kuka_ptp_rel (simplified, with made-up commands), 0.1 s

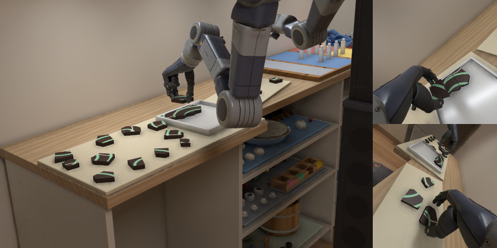R joints 34 50 -16 38 49 -99 -107, 532 -342 47, 1 1 -100, 10 100 1, 64, tips 15 8 124, 23 86 126, 6 87 126, -10 40 66, -22 39 59. L joints 2 13 -32 103 -11 -80 28, 473 59 91, 2 0 -100, -100 3 -2, 42, tips 15 -17 124, 24 -75 125, 7 -74 125, -10 -42 56, -22 -42 51. Torso joints 696. Base. Camera -543 1140 532, 64 -69 -34, -74 -67 -4

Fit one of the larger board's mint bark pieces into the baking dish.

R: PTP_REL {A1 0.02, A2 0.00, A3 0.01, A4 0.17, A5 0.01, A6 -0.13, A7 0.11}
R: GRIP(63.8)
L: PTP_REL {A1 -2.06, A2 3.10, A3 -1.94, A4 -2.98, A5 -0.08, A6 -0.93, A7 4.19}
L: GRIP(27.6)
SET_torso({t1 -0.9})
